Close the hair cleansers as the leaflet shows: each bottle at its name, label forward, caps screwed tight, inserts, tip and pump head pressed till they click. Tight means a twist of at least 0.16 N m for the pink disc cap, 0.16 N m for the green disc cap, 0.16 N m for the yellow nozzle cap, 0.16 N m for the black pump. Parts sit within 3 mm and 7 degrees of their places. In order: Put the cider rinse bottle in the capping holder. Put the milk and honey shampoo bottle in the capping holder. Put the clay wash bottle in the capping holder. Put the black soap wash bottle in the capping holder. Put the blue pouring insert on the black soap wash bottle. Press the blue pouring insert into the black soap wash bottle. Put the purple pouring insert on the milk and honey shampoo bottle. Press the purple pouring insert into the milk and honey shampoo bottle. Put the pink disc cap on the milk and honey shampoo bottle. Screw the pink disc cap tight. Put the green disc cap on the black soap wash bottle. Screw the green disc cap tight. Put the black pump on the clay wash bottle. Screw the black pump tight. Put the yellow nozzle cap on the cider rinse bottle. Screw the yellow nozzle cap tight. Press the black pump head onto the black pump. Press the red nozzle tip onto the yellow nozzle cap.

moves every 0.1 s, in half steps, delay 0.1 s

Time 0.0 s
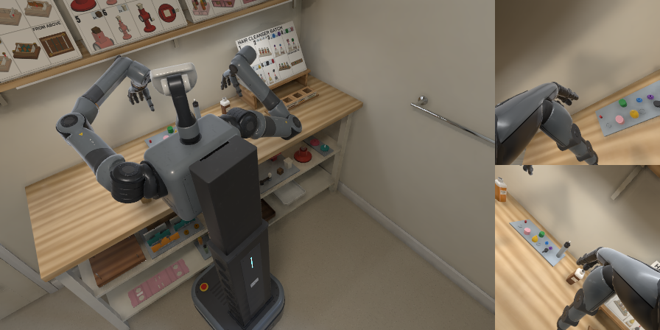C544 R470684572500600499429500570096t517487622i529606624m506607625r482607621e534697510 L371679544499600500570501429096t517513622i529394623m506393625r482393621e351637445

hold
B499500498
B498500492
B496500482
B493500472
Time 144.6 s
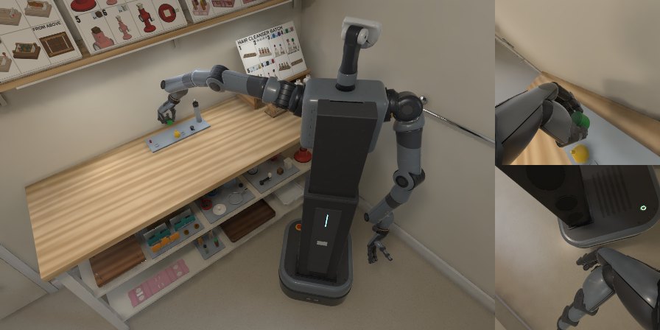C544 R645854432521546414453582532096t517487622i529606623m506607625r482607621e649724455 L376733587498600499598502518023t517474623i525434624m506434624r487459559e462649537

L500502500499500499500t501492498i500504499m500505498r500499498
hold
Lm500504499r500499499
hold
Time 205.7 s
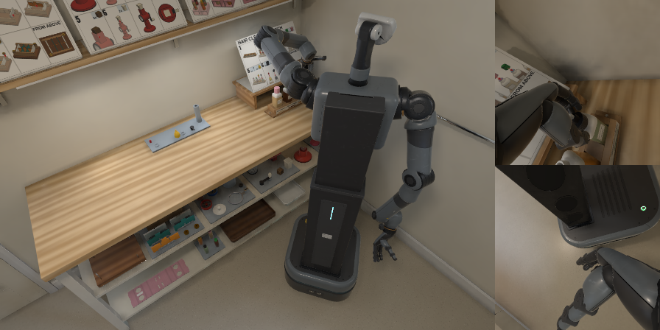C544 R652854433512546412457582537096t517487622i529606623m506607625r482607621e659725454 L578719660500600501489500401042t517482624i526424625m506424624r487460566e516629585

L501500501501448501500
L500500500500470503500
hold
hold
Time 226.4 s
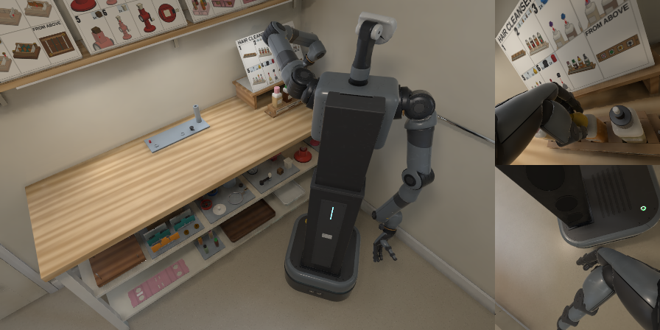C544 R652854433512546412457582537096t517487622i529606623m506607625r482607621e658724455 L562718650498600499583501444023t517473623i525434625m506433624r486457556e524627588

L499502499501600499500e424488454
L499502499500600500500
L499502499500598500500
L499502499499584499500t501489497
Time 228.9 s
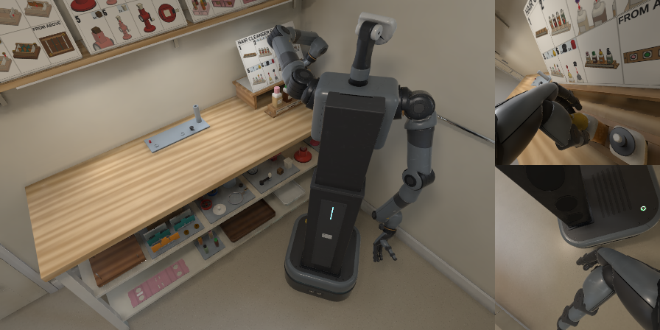C544 R652854433512546412457582537096t517487622i529606623m506607625r482607621e659725454 L562718650499600499600501502042t517482624i526424625m506424625r487460566e529633591

L499500501500392500500
L497500500500392500500
L497502500500394500500
L497500500500394500500
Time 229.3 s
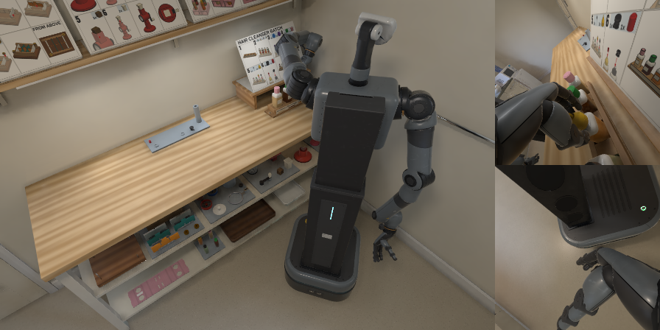C544 R652854433512546412457582537096t517487622i529606623m506607625r482607621e659725454 L561718650500600499568501574042t517482624i526424625m506424625r487460567e538644595

L497500500500394500500
L497500500500394500500
L496500499500394500500
L496500499500394500500e424498485
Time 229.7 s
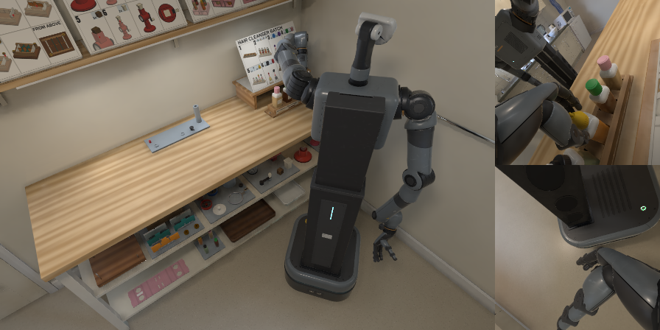C544 R652854433512546412457582537096t517487622i529606623m506607625r482607621e659725454 L561718650501600499494501600042t517482624i526424625m506424625r487460567e537655596

L499500499501392499500
L499500499501394499500
L499498499501394499500
L500498497501392499500
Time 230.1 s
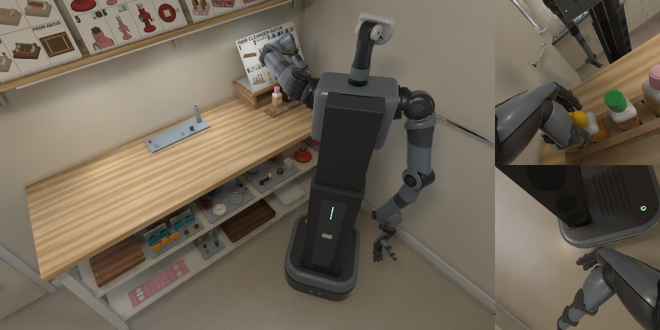C544 R652854433512546412457582537096t517487622i529606623m506607625r482607621e659725454 L560718649500600500431501573042t517482624i526424625m506424625r487460567e519653591

L501498496501392499500
L503498497503392497500
L503498497503394497500
L503498497501406499500
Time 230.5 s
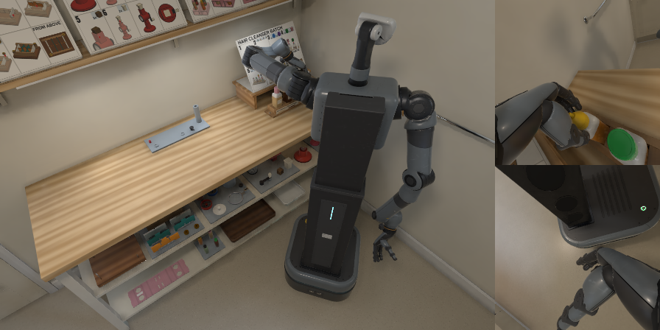C544 R652854433512546412457582537096t517487622i529606623m506607625r482607621e659725454 L561718649500600500400500491042t517482624i526424625m506424625r487460567e499647579

L503498497503424500500
L501498499504452499500
L503498500
hold
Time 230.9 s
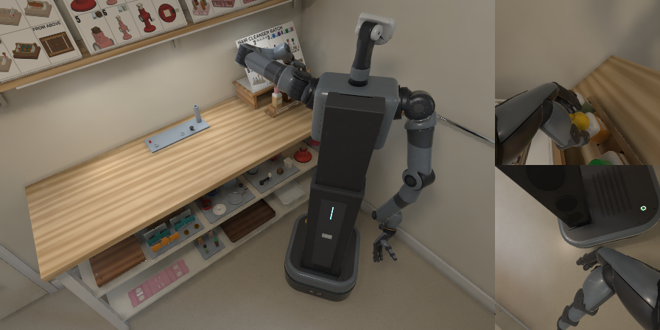C544 R652854433512546412457582537096t517487622i529606623m506607625r482607621e659725454 L561718649501600502416501446042t517482624i526424625m506424625r487460567e492641571

hold
hold
hold
L500500497
L499502496499500501500
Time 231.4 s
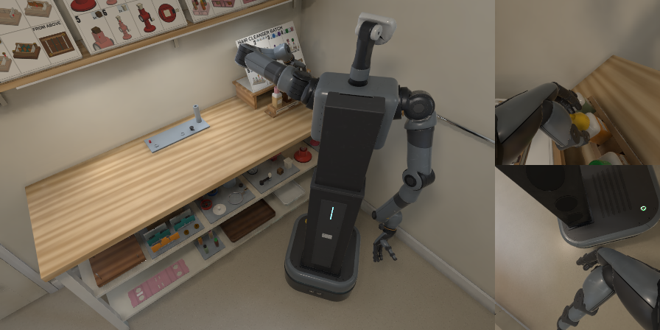C544 R652854433512546412457582537096t517487622i529606623m506607625r482607621e659725454 L561718649501600502416502446042t517482624i526424625m506424625r487460567e492641570

hold
L500500500
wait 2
Lt500496500i500504500m500504500
Lt500490500i499510500m500510500
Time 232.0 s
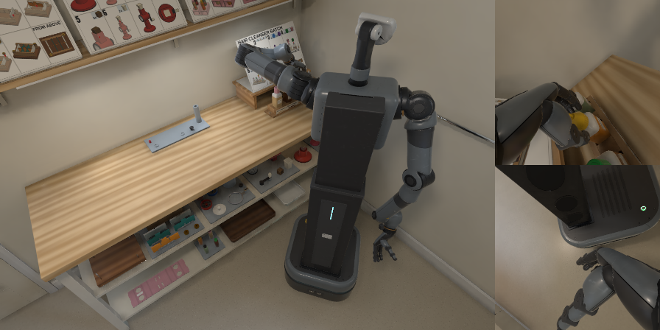C544 R652854433512546412457582537096t517487622i529606623m506607625r482607621e659725454 L561718648500600501416501446042t517482624i526424625m506424625r487460567e492641570

Lt500495499i500503499m500502499
Lt499500500i500502500m500501500
Lt500501500i500505500m500504500
Lt501490498i500506499m500506499r500500499
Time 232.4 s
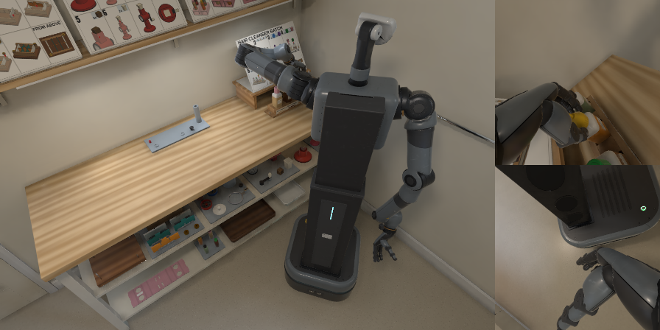C544 R652854433512546412457582537096t517487622i529606623m506607625r482607621e659725454 L561718648500600501416501446031t517477623i526429624m506429624r487460567e492641570

Lt502475493i499512497m500512496r500500497
Lt503470490i499514496m500512495
L500498500500512500500t503473491i499514496m500512495r500500497
L499500499500550500500i499516495m500513495r500500497
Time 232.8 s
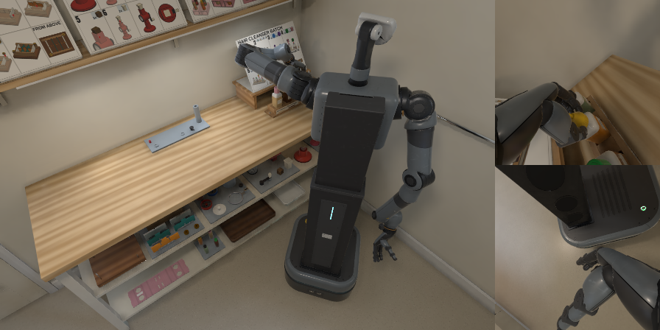C544 R652854433512546412457582537096t517487622i529606623m506607625r482607621e659725454 L561718648500600501416501446024t517473623i525432624m506433624r487460564e492641570

L497500500500586500500t503476492i499515495r500500497
L497500503500604500500r500500497
L500500503500606500500t502476492i499514496m500512496r500500497
L501500501500608500500t501478493i499513497m500510497
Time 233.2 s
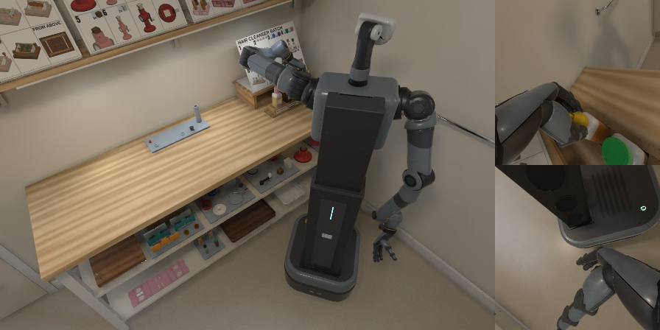C544 R652854433512546412457582537096t517487622i529606623m506607625r482607621e659725454 L561718648501600501401501487023t517473623i525433624m506434624r487460561e497647577

L499500501500608500500t501479494i499512497r500499498
L499500501499608501500t501480494r500499498
L499500501500608503500t501482495i499511497m500509497
L500500503501608504500t501483495m500508497r500499499
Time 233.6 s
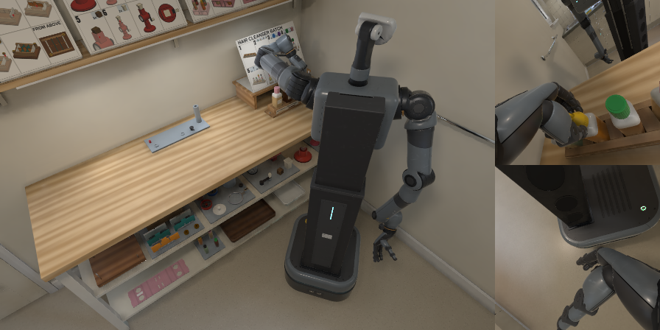C544 R652854433512546412457582537096t517487622i529606623m506607625r482607621e659725454 L560718649503600500429502570023t517473623i525433625m506434624r487459558e516655590

L500500503501606504500t500484496i499510497
L500500500501608504500r500498499
L499500501501608504500t500484496
L500500503501608504500
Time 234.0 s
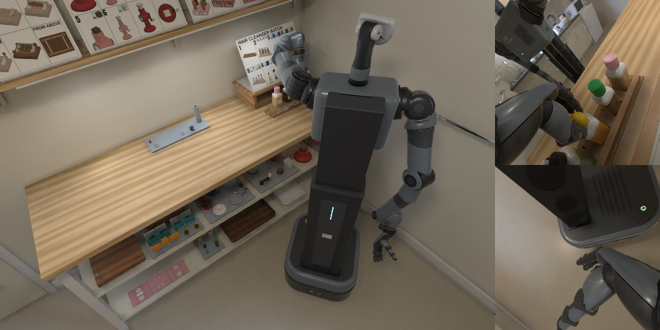C544 R652854433512546412457582537096t517487622i529606623m506607625r482607621e659725454 L560718649502600499501501600024t517473623i525433624m506434624r486458557e535656596

L500500503503608503500e510444499
L499500501501608501500
L499500501501608501500
L500500503501608501500
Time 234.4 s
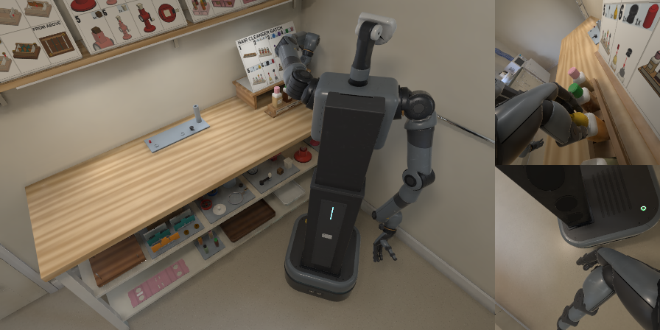C544 R652854433512546412457582537096t517487622i529606623m506607625r482607621e659725454 L561718650501600498572501569023t517474623i525433624m506434624r486457556e538646595

L499500501501608501500
L500500500501608501500
L501500499500606500500
L501500499500606500500
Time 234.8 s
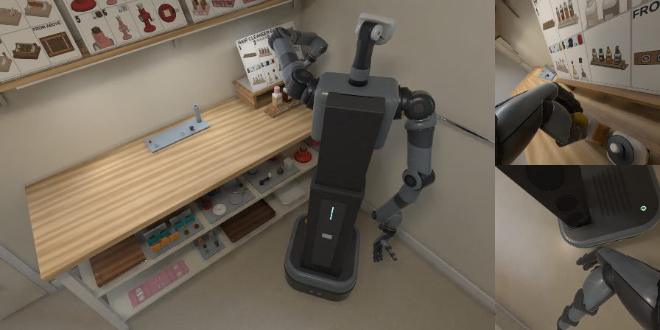C544 R652854433512546412457582537096t517487622i529606623m506607625r482607621e659725454 L561719650499600499600501496023t516474623i525434624m506434624r486457556e529634592

L500500500500608500500
L500500500500608500500
L499500499501606499500
L499500499501606499500
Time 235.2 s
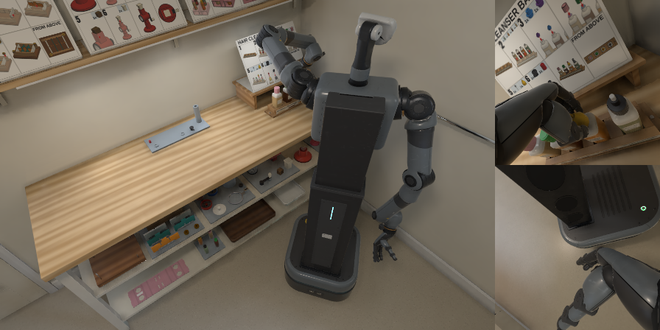C544 R652854433512546412457582537096t517487622i529606623m506607625r482607621e659725454 L562719649498600500566501425023t520473624i525433624m506435624r486457556e514629584

L501502499500604500500t496484495i499509498m500505498
L501500499500590500500t493483495m500504499
L503500500499570499500t495484495m500502499
L503500500500538497500
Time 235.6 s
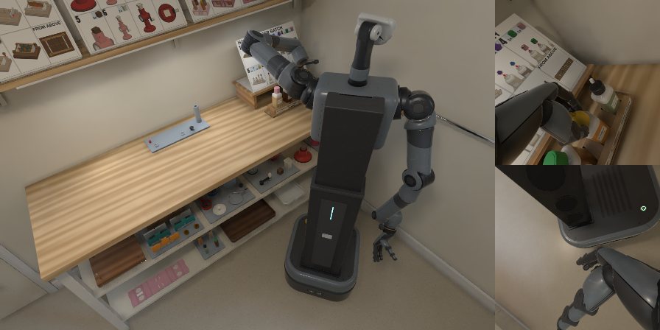C544 R652854433512546412457582537096t517487622i529606623m506607625r482607621e659725454 L561719649498600501506501400023t520473623i525432625m506436623r486457556e499630574

L503500500501514499500t498486496i499512497
hold
hold
Lt499491498i499508498m500501500
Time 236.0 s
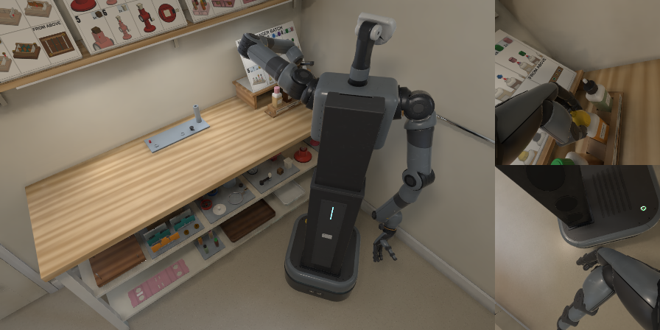C544 R652854433512546412457582537096t517487622i529606623m506607625r482607621e659725454 L561719649499600502482502402022t517472623i526431625m506437623r486457556e496631572

Lt500497500i500502500m500501500
Lt500501500i500499500m500499500
L503496500t500501500i500499500m500498500
L501476499t500502500i500498500m500497500
L500452500t500502500i500498500m500497500
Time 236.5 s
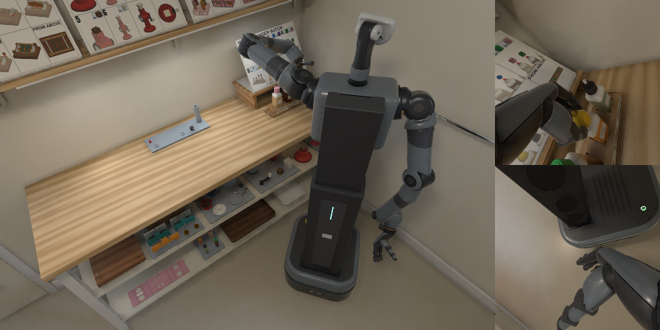C544 R652854433512546412457582537096t517487622i529606623m506607625r482607621e659725454 L562718648499600502482502402025t517474624i526429625m506436623r486457556e496631572

L496430499t500506500i501494500m500492501r500501502
L484420496499498499500t500510500i501492500m500488501r500501505e482484470
L452438483497488500500m500489501r500501505
L420464470499476501500i500497499r500501505
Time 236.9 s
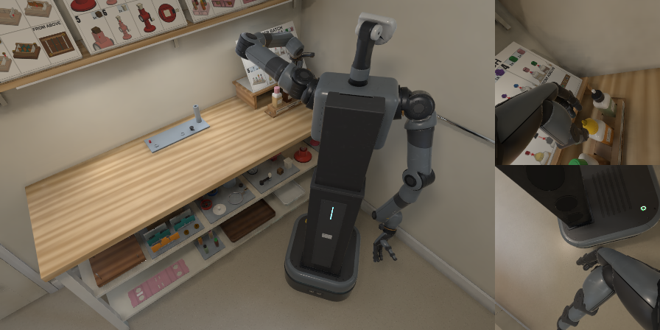C544 R652854433511546412457582537096t517487622i529606623m506607625r482607621e659725454 L560705648500600502482501402038t517480624i526423625m506428624r487458558e493628567

L403484464500472500500m500497500r500501505
L398490462500470500500r500501504
L400494461499470501500r500501503
L400496461499470501500r500501502
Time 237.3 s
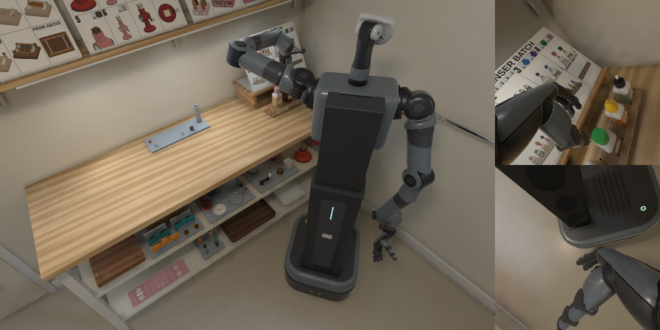C544 R652854433512546412457582537096t517487622i529606623m506607625r482607621e659725454 L541699641500600501502502400047t517485624i527421624m506421624r487459565e483631551

L397500461499470501500
L398502462500470500500
L398502462499470501500e482532428
L398500462499470501500
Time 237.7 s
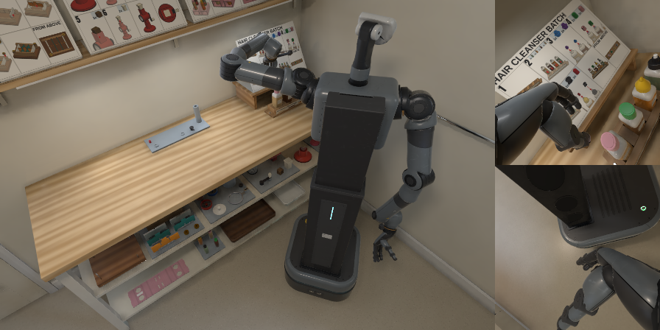C544 R652854433512546412457582537096t517487622i529606623m506607625r482607621e659725454 L520699633500600501524501403048t517485623i527421624m506421624r487460567e476637534

L400500461499472501500
L399500460499470501500
L399500460500470500500e500522441
Re497500503 L400500461500470500500
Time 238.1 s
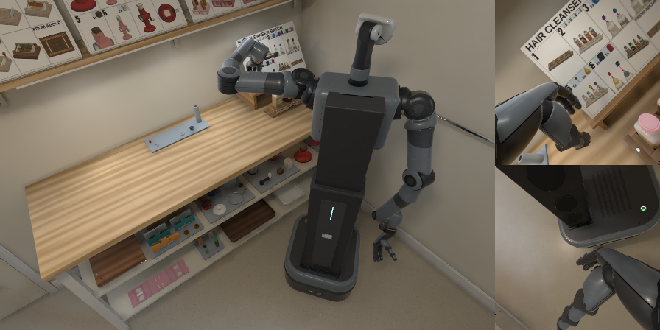C544 R652854433512546412457582537096t517487622i529606623m506607625r482607621e659725454 L498699624499600501544501410048t517485623i527421624m506421624r487460567e474643519

L398502462500470500500e509484455
L398502462499472501500e512460463
L400498464499472501500e513460470
L398498462499470501500
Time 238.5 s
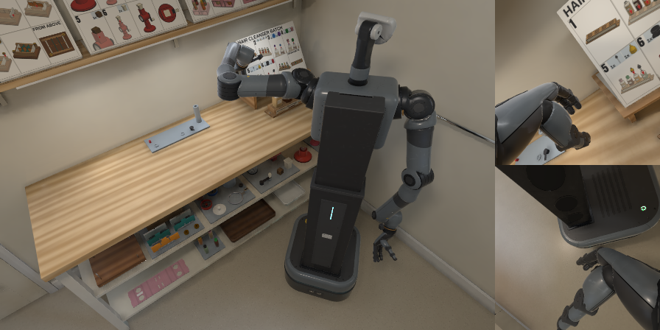C544 R652854433512546412457582537096t517487622i529606623m506607625r482607621e658724455 L476699616499600500563501422048t517485623i527421624m506421624r487460567e476641509

L400500461500470500500e510480479
L398500462500470500500
L398500462500472500500
L398502462499472501500e506486497
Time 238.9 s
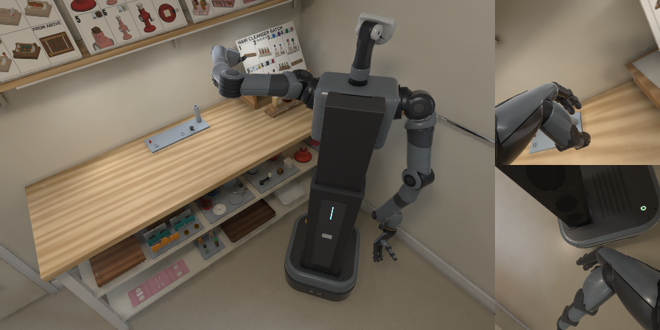C544 R652854433512546412457582537096t517487622i529606623m506607625r482607621e658724455 L454699608499600500578500438048t517485623i527421624m506421624r487460567e478637504

L399506460500470503500e506474506
L401512462501470501500
L407528465500470500500
L413548468499470501500
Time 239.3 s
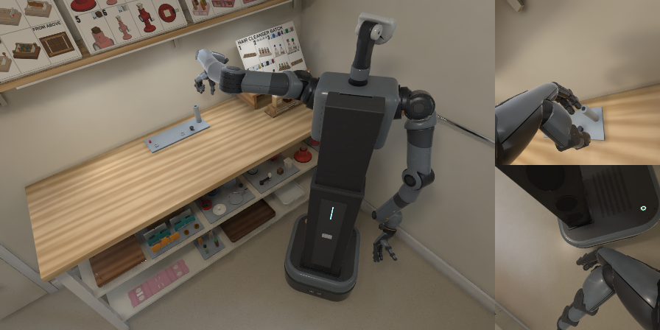C544 R652854433512546412457582537096t517487622i529606623m506607625r482607621e658724455 L431700600499600500590501457048t517485623i527421624m506421624r487460567e479633505

L425568473500470503500
L439582475501472501500
L448592478500472500500e488516554
L455596483500470500500
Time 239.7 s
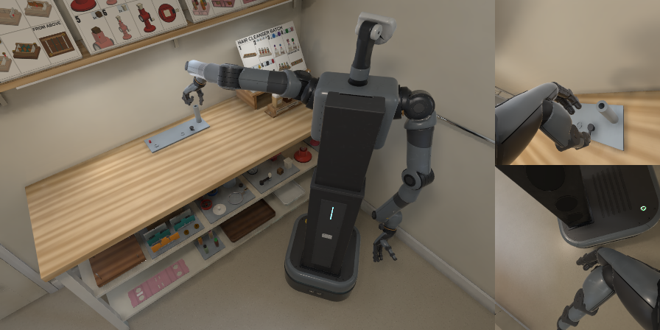C544 R652854433512546412457582537096t517487622i529606623m506607625r482607621e658724455 L416711594499600499597500475048t517485623i527421624m506421624r487460567e477634513

L463596486500472503500
L469590488500476503500e501504592
L482572493501486501500
L493552496
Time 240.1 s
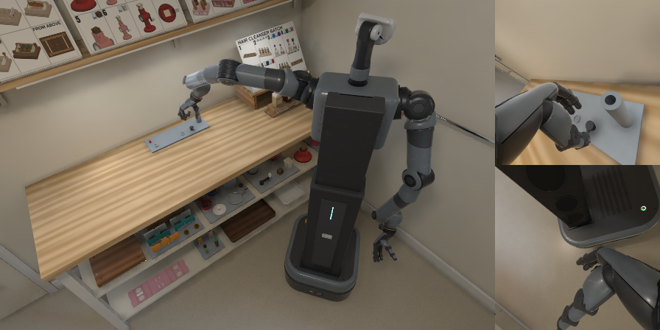C544 R652854433512546412457582537096t517487622i529606623m506607625r482607621e658724455 L406734590500600499600500498048t517485624i527421624m506421624r487460567e475636529

L499526499
L501508499499500501500
hold
hold
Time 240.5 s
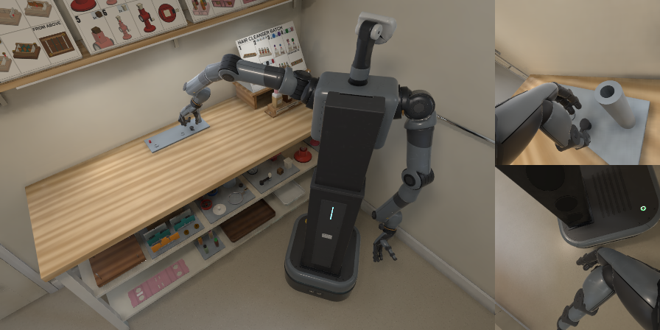C544 R652854433512546412457582537096t517487622i529606623m506607625r482607621e658724455 L405741589499600499600501500048t517485623i527421624m506421624r487460567e476637537

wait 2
L501500501
hold
L500500503
hold
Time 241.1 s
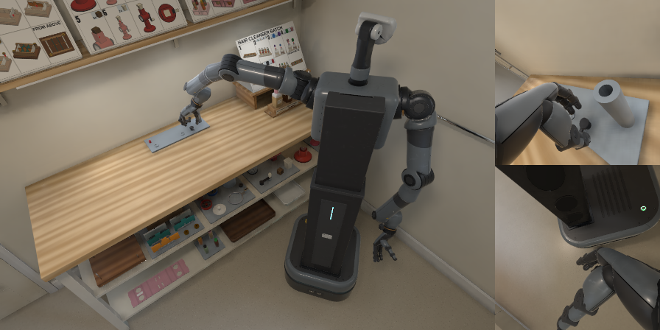C544 R652854433512546412457582537096t517487622i529606623m506607625r482607621e658724455 L405741589499600499600501500048t517485623i527421624m506421624r487460567e476637537

L500500500
hold
L499508499t500499500
L499524499t500493500i500503500m500503500r500500499
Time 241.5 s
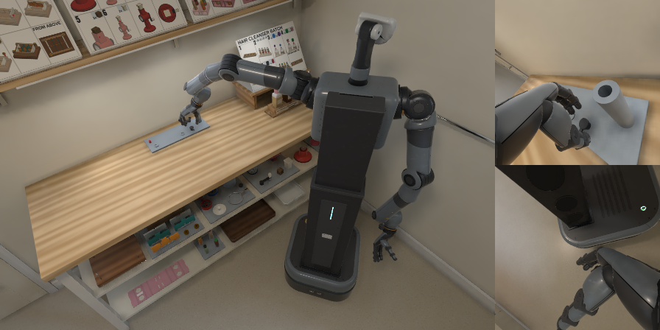C544 R652854433512546412457582537096t517487622i529606623m506607625r482607621e658724455 L405741590499600499600501500048t517485623i527421624m506421624r487460567e476637537

L497532500t500498500i500502500m500502500r500500501
L497528500t500495500i500503500m500502500r500499500
L499518499t501488498i499507500m500506499r500500498
Lt500501500i500501500m500501500r500500499
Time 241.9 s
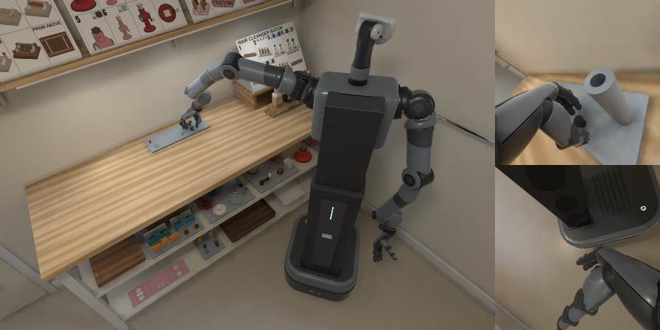C544 R652854433512546412457582537096t517487622i529606623m506607625r482607621e658724455 L405747590499600499600501500041t517480624i526423624m506423624r487459567e477639544

Lr500500501
hold
Lr500500501
Lt500495500i500504500m500504500
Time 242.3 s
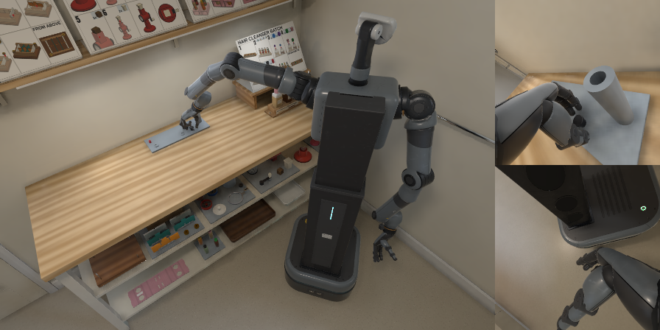C544 R652854433512546412457582537096t517487622i529606623m506607625r482607621e658724455 L404748589499600499600501500040t517481623i526424624m506425624r487459567e478639545

Lt500495500
Lt500495500i500504500m500504500
Lt500496500i500504500m500504500
Lt500496500i500504500m500504500
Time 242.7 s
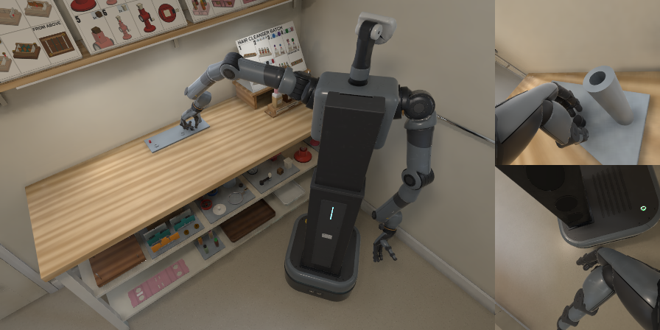C544 R652854433512546412457582537096t517487622i529606623m506607625r482607621e658724455 L404748589499600499600501500033t517477624i526428624m506428624r487460567e478639545

Lt500496500i500504500m500504500
Lt500496500i500504500m500504500
Lt500496500i500504500m500504500
Lt500496500i500504500m500504500
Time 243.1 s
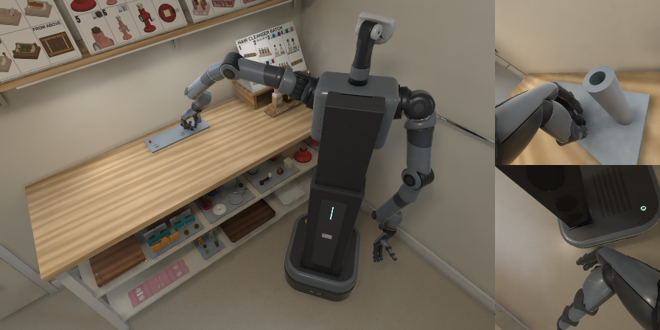C544 R652854433512546412457582537096t517487622i529606623m506607625r482607621e658724455 L404748589499600499600501500022t517472624i525433624m506434624r487460567e478639545

Lt500496500i500504500m500504500
L500492500t500501500i500504500m500499500
L500474500i500504500
L506452503t500495499i500501500m500502499
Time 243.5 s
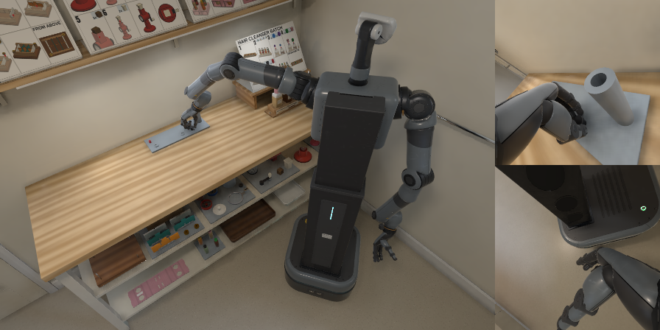C544 R652854433512546412457582537096t517487622i529606623m506607625r482607621e658724455 L404746589499600499600501500019t517472624i525437625m506435625r487460567e477639544

L513428504t501489497i500501499m500505498r500500497e495470443
L513432504t501487497i500502499m500506499
L507464501500500500500t501488497i500504499r500500497
Lt501488497i500505499m500507498r500500497
